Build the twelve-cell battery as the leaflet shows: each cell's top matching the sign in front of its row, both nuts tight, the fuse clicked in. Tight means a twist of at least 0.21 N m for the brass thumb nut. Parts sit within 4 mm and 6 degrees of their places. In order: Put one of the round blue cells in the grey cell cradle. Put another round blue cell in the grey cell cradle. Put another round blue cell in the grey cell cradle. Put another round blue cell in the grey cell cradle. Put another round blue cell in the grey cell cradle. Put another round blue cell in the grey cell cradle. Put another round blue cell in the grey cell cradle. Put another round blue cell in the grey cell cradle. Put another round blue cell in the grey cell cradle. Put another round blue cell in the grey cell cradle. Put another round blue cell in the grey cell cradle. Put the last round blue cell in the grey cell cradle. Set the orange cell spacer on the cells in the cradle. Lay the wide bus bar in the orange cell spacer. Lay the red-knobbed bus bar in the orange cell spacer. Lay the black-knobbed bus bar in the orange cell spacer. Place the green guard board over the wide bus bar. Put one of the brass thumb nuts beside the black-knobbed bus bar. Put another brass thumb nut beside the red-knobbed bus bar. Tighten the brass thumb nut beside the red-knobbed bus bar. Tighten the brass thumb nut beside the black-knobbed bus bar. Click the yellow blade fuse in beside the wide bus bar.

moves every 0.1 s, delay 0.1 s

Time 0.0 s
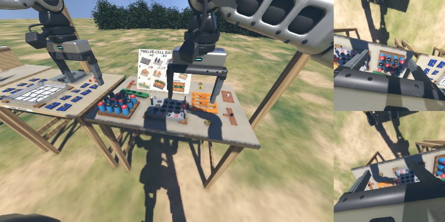C541 R515550319500600500402500521110e577515288 L425549344500600500402500521110e392494280 E512541

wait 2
L498500499
L495500498500499500500
L492499497
L489499496501498499500e494501492
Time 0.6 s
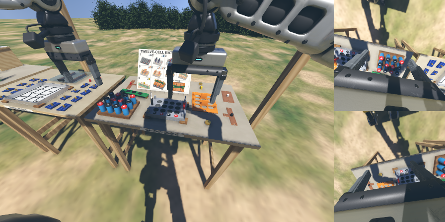C541 R515550319500600500402500521110e577515288 L424549343500600500402500520110e392494279 E512541

L487500494501498498500e492502489
L485501493501498498500e490504488
L483502492500497498500e489506487
L483503490500497497500e488508486
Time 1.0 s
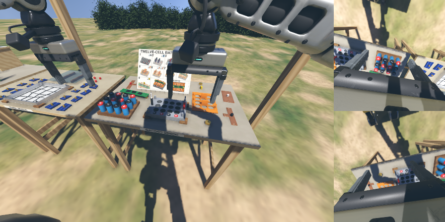C541 R515550319500600500402500521110e577515288 L419549341502600501402502517110e388496274 E512541

L483505489500498497500e486510484
L483507488500498496500e486512484
L485509487500498495500e486515484
L488512487500499494500e486517484
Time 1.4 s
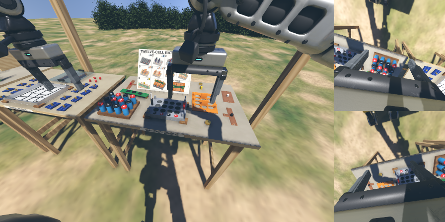C541 R515550319500600500402500521110e577514288 L410552336509600502401509513110e382500268 E512541

L492514487500500494500e486520486
L496516487499501493500e487523488
L501518488499503492500e489525491
L507519489499505492500e490527493
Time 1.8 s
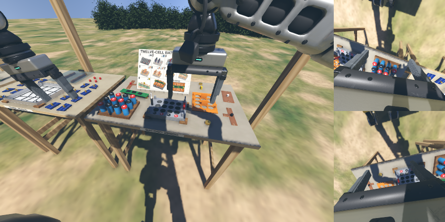C541 R515550319500600500402500521110e577515288 L407559330520598501403519514110e375510261 E512541

L512519490499506492500e492527497
L518519492500507492500e494529501
L524518494500509492500e496531506
L529516495500512492500e497532509
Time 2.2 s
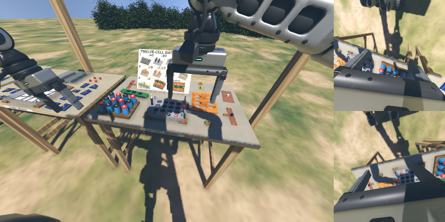C541 R515550319500600500402500521110e577515288 L414567326532595498408531524110e372522259 E512541

L534514496501514492500e501528513
L538511496502515493500e502526516
Re499500500 L540508496502516494500e506523520
L541504496503517495500e508518523
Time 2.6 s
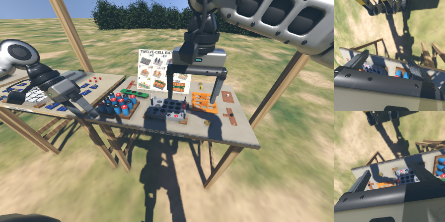C541 R515550319500600500402500521110e577515288 L427573324541591493418540541110e372535265 E512541

L545501495504520496500e511514528
L544500493505520498500e512510527
L540497492505519499500e514504528
L537496491506519500500e515500527
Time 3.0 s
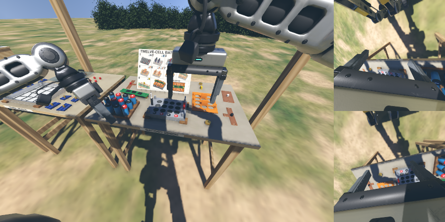C541 R515550319500600500402500521110e577514288 L448573321542590485438540567110e377541276 E512541

L534495491506519502500e516497527
L530495490506518503500e516493525
L527495490507518504500e517489524
L523495489508517505500e516486521
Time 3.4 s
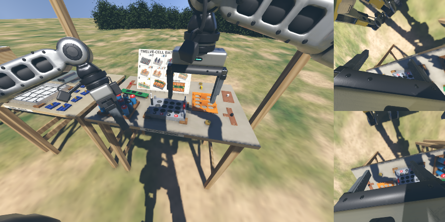C541 R515550319500600500402500521110e577514288 L463571317533593483459531586110e384540288 E512541

L519496490507516506500e516485520
L515497491507515507500e517483517
L512497492507513507500e515481514
L509497493506511507500e513480511
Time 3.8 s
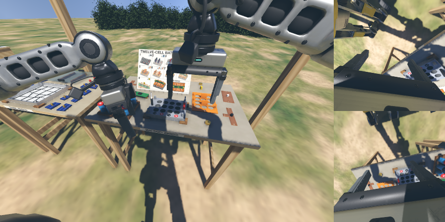C541 R515550319500600500402500521110e577515288 L471570312520597487479517596110e392534297 E512541

L506498494506510507500e513481509
L504498495506510507500e512484508
L503498496505508506500e510486506
L501499497504506505500e508485503
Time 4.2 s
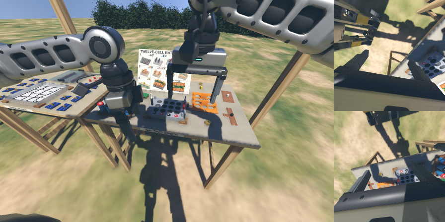C541 R515550319500600500402500521110e577515288 L473569310508600494493506600110e398525302 E512541

L500499498504505505500
L500499499503504504500
L500499500502503502500e504494501
L500499500501502501500
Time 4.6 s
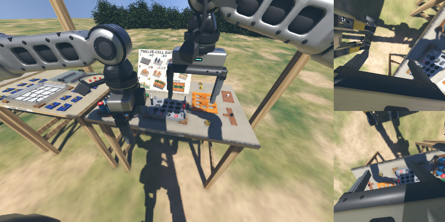C541 R515550319500600500402500521110e577515288 L473568309501600499499501600110e401520303 E512541

hold
hold
R500499500
R500492500500501500500e499491497
R500483500500502500500e498480494
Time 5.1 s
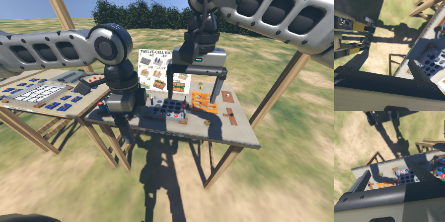C541 R515550319500600500402500521110e577515288 L473568309500600500501500600110e401519303 E512541

R500470500500504500500e495467489
R500459500500505500500e491457483
R500452500500506500500e487456480
R500450500500506500500e484461480
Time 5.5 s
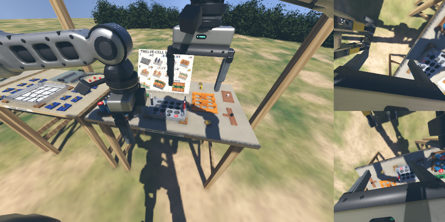C541 R515537319500600500404500526110e575501283 L473568309500600500501500600110e401519303 E512541

R500454500500506500500e483469483
R500461500500505500500e483477486
R500472500500504500500e486484489
R500483500e491490493
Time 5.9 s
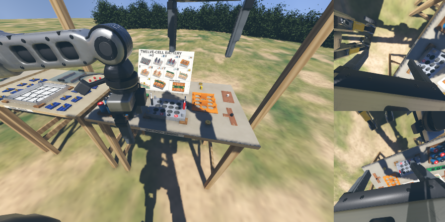C541 R515517319500600500406500535110e567487276 L473568309500600500501500600110e401519303 E512541

R500492500
hold
hold
hold
B506500504
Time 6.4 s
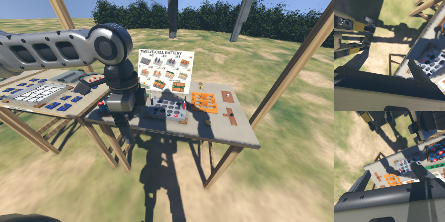C541 R515512319500600500407500536110e565484274 L473568309500600500501500600110e401519303 E512541

B517500510
B529500518
B539501524
L500501501 B548502530
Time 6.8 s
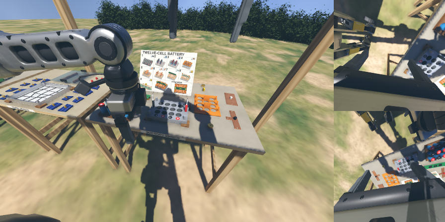C541 R515512319500600500407500536110e565484274 L473568309500600500501500600110e401519304 E512541

B555502534
R499501501 B560502537
B563502539
B563502539
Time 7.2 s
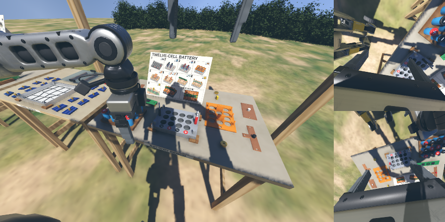C541 R515512319500600500407500536110e565484274 L473568309500600500501500600110e401519303 E512541

B561502538
B558502536
B552502533
B544501528
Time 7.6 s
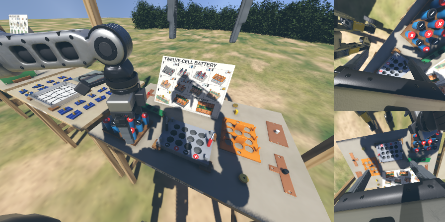C541 R515512319500600500407500536110e565484278 L473568309500600500501500600110e401519305 E512541

B534501522
B524501515
B512500508
hold
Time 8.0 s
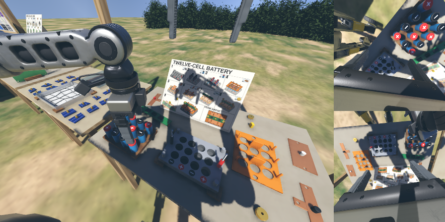C541 R515513319500600500407500536110e565484273 L473568309500600499501501600110e401519303 E512541

R501499498
hold
hold
hold
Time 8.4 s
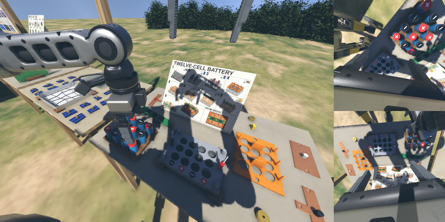C541 R515512319500600500407500536110e565484274 L473568309500600500501500600110e401519304 E512541

hold
hold
L499505504500498500460
L498510510500496500460
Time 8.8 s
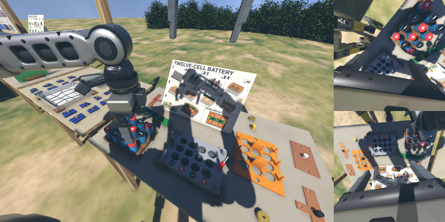C541 R515512319500600500407500536110e565484274 L473568309500600500500500600110e401519303 E512541

L496518518500492500460
L495526526500489500476
L494531529500488500500
L494533528501488501500
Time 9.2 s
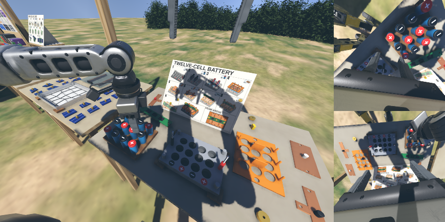C541 R515512319500600500407500536110e565484274 L472576317500600500489501599050e401523304 E512541

L496533521501491500500
L497531513500495500500
L498522506500497500500
L500513502501499500500e502501501
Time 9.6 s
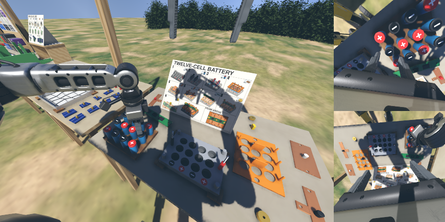C541 R515512319500600500407500536110e565484274 L470592326500600499475501597051e401530305 E512541

L501506500
hold
hold
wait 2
L500506500
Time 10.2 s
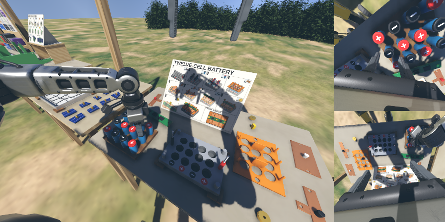C541 R515512319500600500407500536110e565484274 L470593327500600500475500597051e401530305 E512541

L500512500
L500519500
L499523499
L499519499
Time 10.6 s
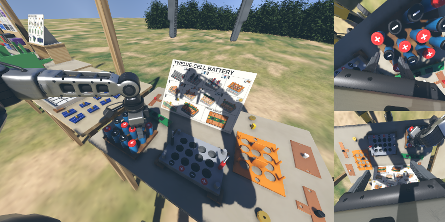C541 R515512319500600500407500536110e565484274 L470598327500600500475500597051e402532306 E512541

L500512500
L500506500
hold
hold
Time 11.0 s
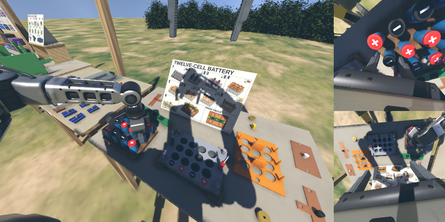C541 R515512319500600500407500536110e565484274 L470605326500600500475500597051e402535306 E512541

L500500500500500500471
hold
hold
hold
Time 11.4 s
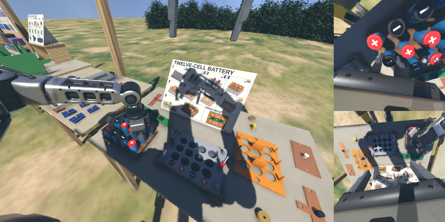C541 R515512319500600500407500536110e565484274 L470605326500600500475500597032e402535306 E512541

L500498500
L500491500
L501482499
L506470495
L514462489
